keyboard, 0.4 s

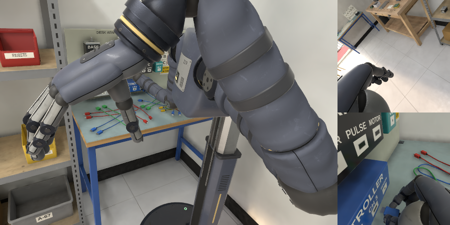R -129 595 1486, -32 78 53, 86 0 52, 3, tips 16 35 124, 15 61 125, 7 45 62, -10 44 55, -22 42 50. L -87 174 248, 0 100 0, 97 0 22, 96, tips 15 12 123, 21 -106 124, 4 -106 125, -13 -107 122, -28 -104 102. Base. Camera 666, 4 46 89, 100 -9 0

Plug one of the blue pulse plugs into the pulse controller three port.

R> a2 r1 k1 e1 x3
